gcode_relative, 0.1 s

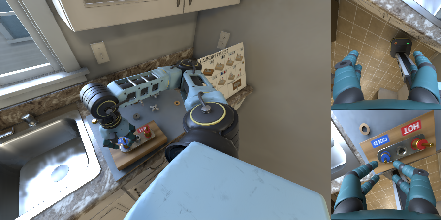R 339 -212 141, 5 -6 -100, -76 -65 0, 30, tips 18 -23 131, 19 23 131, -19 23 131, -19 -23 131. L 350 321 329, 0 0 -100, 0 -100 0, 112, tips 19 66 131, 19 -66 131, -19 -66 131, -19 66 131. Base. Head -63 47. Camera 89 -71 566, 31 -61 -73, -89 -45 0

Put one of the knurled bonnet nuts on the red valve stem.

T1 G91 G1 X8.5 Y-16.0 Z2.0 A0.8 B1.1 C9.0 S33.7
T2 G91 G1 X0.2 Y0.5 Z-0.2
